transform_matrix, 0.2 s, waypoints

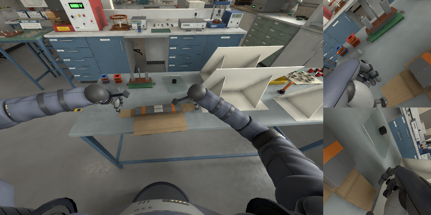R 583 -198 36, 4 -40 -92, 99 11 0, 41, tips 15 8 117, 15 86 118, 6 44 75, -10 40 66, -22 39 59. L 536 238 54, 0 0 -100, -99 -11 0, 34, tips 15 -22 125, 21 -71 126, 4 -71 126, -13 -72 122, -27 -74 110. Base. Head 0 49. Camera 129 0 518, 66 0 -75, 0 -100 0
right matrix: -0.098 0.994 0.044 0.583 0.912 0.108 -0.397 -0.198 -0.399 0.001 -0.917 0.036; gripper: 0.041; thumb: 0.015 0.008 0.117; index: 0.015 0.086 0.118; middle: 0.006 0.044 0.075; ring: -0.010 0.040 0.066; little: -0.022 0.039 0.059
left matrix: 0.110 -0.994 -0.003 0.536 -0.994 -0.110 -0.001 0.238 0.000 0.003 -1.000 0.054; gripper: 0.034; thumb: 0.015 -0.022 0.125; index: 0.021 -0.071 0.126; middle: 0.004 -0.071 0.126; ring: -0.013 -0.072 0.122; little: -0.027 -0.074 0.110
base: 0.000 0.000 0.000
head: 0.000 0.850

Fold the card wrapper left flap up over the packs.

right matrix: -0.105 0.994 0.026 0.583 0.957 0.108 -0.269 -0.201 -0.270 -0.003 -0.963 0.028; ring: -0.010 0.041 0.066
left matrix: 0.110 -0.994 -0.003 0.536 -0.994 -0.110 0.000 0.238 0.000 0.003 -1.000 0.054; middle: 0.004 -0.071 0.125
